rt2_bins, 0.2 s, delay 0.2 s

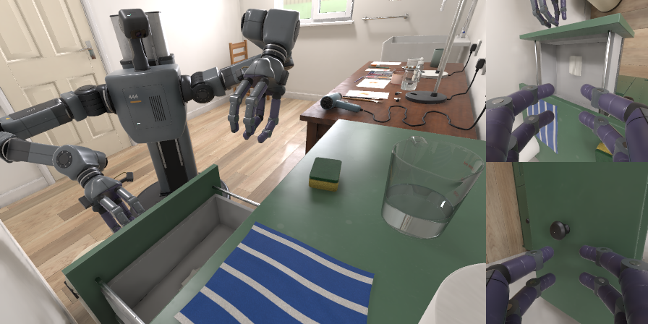R 676 15 700, 57 58 -58, 41 41 81, 36, tips 22 -27 176, 22 27 176, -22 27 176, -22 -27 176. L 646 340 923, 45 -45 -77, -54 55 -64, 36, tips 23 28 176, 22 -28 176, -22 -28 176, -22 28 176. Camera 1178 256 1160, -85 10 -52, 16 98 -8

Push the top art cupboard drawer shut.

0 133 133 128 128 128 128 195 128 128 128 128 128 128 128 128 128 128 128 128 128 128 128 128 128 128 194 128 128 128 128 128 128 128 128 128 128 128 128
